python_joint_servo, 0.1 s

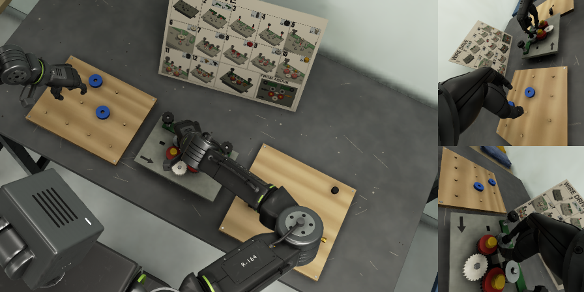R joints 81 36 -105 109 48 -43 47, 487 -22 94, 2 2 -100, 71 71 3, 13, tips 12 20 104, 13 56 105, 5 37 62, -8 34 55, -18 33 50. L joints 76 81 -90 118 87 -42 -9, 447 277 148, 0 0 -100, -71 70 0, 28, tips 12 -12 104, 12 -67 105, 5 -37 62, -8 -34 55, -18 -33 50. Torso joints 809. Base. Camera 34 -251 1396, 35 10 -93, 46 -89 8
right.servo_j([1.421, 0.620, -1.837, 1.902, 0.835, -0.750, 0.823])
right.gripper.move(0.013)
right.move_thumb(0.012, 0.020, 0.104)
right.move_index(0.013, 0.056, 0.105)
right.move_middle(0.005, 0.037, 0.062)
right.move_ring(-0.008, 0.034, 0.055)
right.move_little(-0.018, 0.033, 0.050)
left.servo_j([1.318, 1.405, -1.569, 2.060, 1.518, -0.730, -0.162])
left.gripper.move(0.028)
left.move_thumb(0.012, -0.012, 0.104)
left.move_index(0.012, -0.067, 0.105)
left.move_middle(0.005, -0.037, 0.062)
left.move_ring(-0.008, -0.034, 0.055)
left.move_little(-0.018, -0.033, 0.050)
torso.move(0.809)
base.move(0.000, 0.000, 0.000)

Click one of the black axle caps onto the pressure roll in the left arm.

right.servo_j([1.474, 0.629, -1.862, 1.916, 0.901, -0.759, 0.802])
right.gripper.move(0.018)
right.move_index(0.013, 0.064, 0.107)
left.servo_j([1.320, 1.406, -1.567, 2.061, 1.520, -0.734, -0.162])
left.move_thumb(0.012, -0.011, 0.104)
left.move_index(0.013, -0.067, 0.105)
left.move_little(-0.017, -0.033, 0.049)
torso.move(0.808)
